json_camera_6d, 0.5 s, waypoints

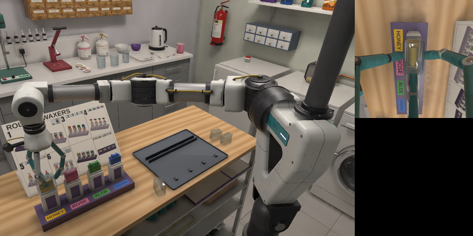R -443 210 884, -6 86 51, -17 -51 85, 34, tips 0 -25 199, 21 11 198, -20 10 198. Base. Camera 811, 6 -87 -49
{"arm": {"position": [-0.443, 0.210, 0.884], "rotation": [-0.984, 0.036, -0.174, -0.168, -0.507, 0.845], "gripper": 0.034, "thumb": [0.000, -0.025, 0.199], "index": [0.021, 0.011, 0.198], "middle": [-0.020, 0.010, 0.198]}, "base": [0.000, 0.000, 0.000]}

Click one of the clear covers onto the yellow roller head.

{"arm": {"position": [-0.444, 0.216, 0.888], "rotation": [-0.984, 0.037, -0.174, -0.168, -0.508, 0.845], "gripper": 0.019, "thumb": [0.001, -0.007, 0.194], "index": [-0.002, -0.007, 0.189], "middle": [-0.004, 0.000, 0.193]}, "base": [0.000, 0.000, 0.000]}
